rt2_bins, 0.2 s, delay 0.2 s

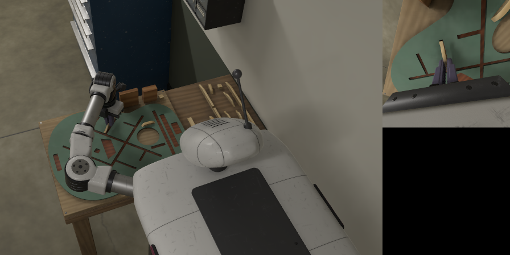R 741 132 37, 0 -1 -100, -72 -70 1, 6. Base. Camera -342 364 1404, 54 -30 -78, -40 -91 7

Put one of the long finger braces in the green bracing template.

0 128 128 127 128 128 128 255 128 128 128
